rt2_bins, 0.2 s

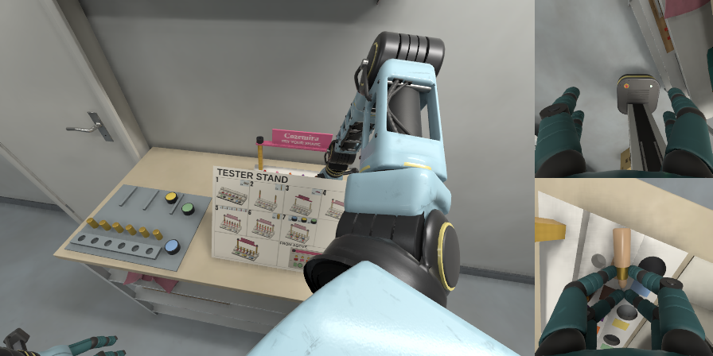R 274 -609 62, 10 -11 -99, -77 62 -14, 11, tips 19 -15 131, 19 12 131, -19 7 129, -19 -7 129. L 383 149 119, 0 0 -100, 0 -100 0, 112, tips 19 66 131, 19 -66 131, -19 -66 131, -19 66 131. Base. Head -50 45. Camera 105 -65 665, 45 -55 -70, -77 -64 0

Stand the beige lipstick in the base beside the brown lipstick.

0 128 128 130 128 128 128 255 128 128 128 128 128 128 128 128 128 128 128 128 128 128 128 128 128 128 0 128 128 128 128 128 128 128 128 128 128 128 128 128 128 128 128 128
